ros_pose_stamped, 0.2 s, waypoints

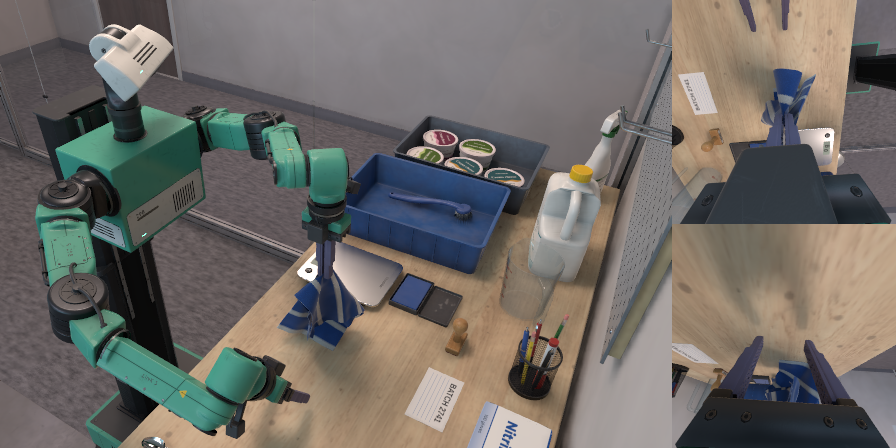R 568 -178 939, 3 57 -82, -100 5 0, 60. L 550 -15 1103, 0 0 -100, -100 0 0, 3. Camera 936 -700 1807, -38 71 -60, 87 49 3
right_pose: {position: {x: 0.5678, y: -0.1784, z: 0.9389}, orientation: {x: -0.658, y: 0.691, z: 0.207, w: 0.217}}
right_gripper: {position: 0.0600}
left_pose: {position: {x: 0.5498, y: -0.0148, z: 1.1031}, orientation: {x: 0.707, y: -0.707, z: -0.002, w: 0.001}}
left_gripper: {position: 0.0028}

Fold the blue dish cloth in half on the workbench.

right_pose: {position: {x: 0.5677, y: -0.1783, z: 0.9390}, orientation: {x: -0.658, y: 0.691, z: 0.207, w: 0.217}}
left_pose: {position: {x: 0.5497, y: -0.0146, z: 1.1032}, orientation: {x: 0.707, y: -0.708, z: -0.002, w: 0.001}}
left_gripper: {position: 0.0000}
